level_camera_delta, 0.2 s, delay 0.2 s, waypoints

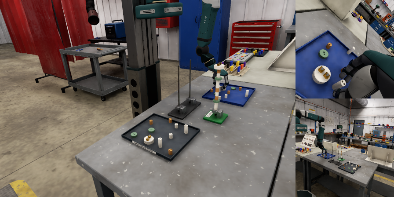R 394 434 1051, 0 100 0, 73 0 -68, 26, tips 15 26 124, 21 67 126, 4 67 126. Base. Camera 473, -3 42 91, 100 8 0

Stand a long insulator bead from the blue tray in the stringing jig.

R500499500499501500482t500508500i500488500m500489500
